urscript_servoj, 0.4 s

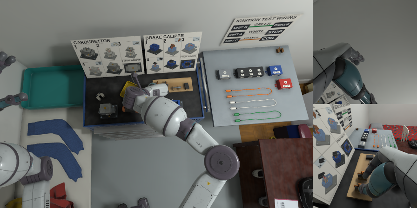R joints -36 129 58 97 62 -96 162, 825 -452 68, 48 -14 -87, -29 -96 -1, 7, tips 21 39 154, 23 79 155, 9 54 93. L joints 103 1 -10 108 30 -83 111, 757 -32 610, 34 -93 17, -94 -32 14, 119, tips 21 14 152, 30 -130 154, 6 -130 154. Torso joints 398. Base. Camera 473 -342 1077, 24 -7 -97, -26 -96 0
servoj([-0.6336, 2.2589, 1.0203, 1.6999, 1.0874, -1.6802, 2.8219]) # right
rq_move(240) # right
set_thumb([0.021, 0.039, 0.154]) # right
set_index([0.023, 0.079, 0.155]) # right
set_middle([0.009, 0.054, 0.093]) # right
servoj([1.8024, 0.0114, -0.1827, 1.8913, 0.5192, -1.4493, 1.9460]) # left
rq_move(0) # left
set_thumb([0.021, 0.014, 0.152]) # left
set_index([0.030, -0.130, 0.154]) # left
set_middle([0.006, -0.130, 0.154]) # left
set_torso([0.398])
set_base([0.000, 0.000, 0.0000])

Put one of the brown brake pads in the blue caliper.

servoj([-0.6571, 2.2718, 1.0122, 1.6672, 1.0755, -1.6497, 2.8234]) # right
rq_move(254) # right
set_thumb([0.021, 0.047, 0.154]) # right
set_index([0.024, 0.071, 0.155]) # right
servoj([1.8019, 0.0113, -0.1825, 1.8903, 0.5199, -1.4480, 1.9451]) # left
set_thumb([0.021, 0.013, 0.152]) # left
